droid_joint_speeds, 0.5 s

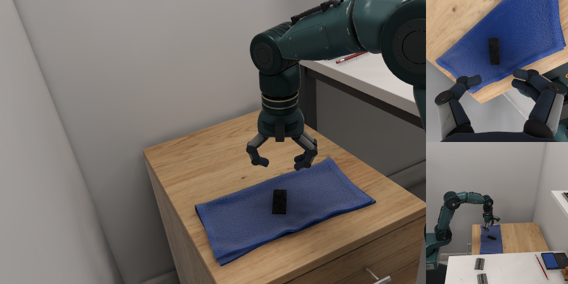R joints -22 5 12 99 -1 66 141, 501 141 107, 8 0 -100, -55 -83 -4, 44, tips 0 -30 108, 10 29 109, -10 28 109. Torso joints 339. Camera -17 433 524, 82 -27 -50, -39 -91 -15

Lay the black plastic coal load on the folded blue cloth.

[-0.01, 0.00, -0.05, -0.05, 0.00, 0.10, 0.00, 0.58, 0.000, 0.000, 0.000, 0.000, 0.000, 0.000, 0.000, 0.000, 0.000, 0.000]
